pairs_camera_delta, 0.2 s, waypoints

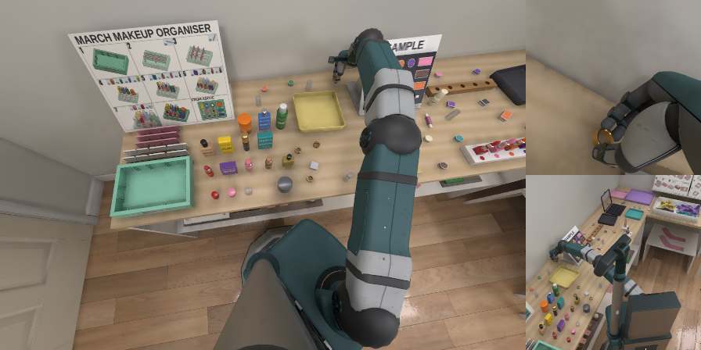R 306 -408 771, 0 37 93, 15 -92 37, 16, tips 15 31 125, 21 64 125, 4 61 125. Base. Head 52 69. Camera 606, 0 -36 -93

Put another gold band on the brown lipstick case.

position x=-3 y=-2 z=-21 rotation rx=+0.4 ry=-0.1 rz=-0.5 grip=-15 thumb thumb_x=+1 thumb_y=+13 thumb_z=-3 index index_x=-1 index_y=-9 index_z=-3 middle middle_x=+0 middle_y=-4 middle_z=-2 | base forward=+0 left=+0 turn_left=+0.0
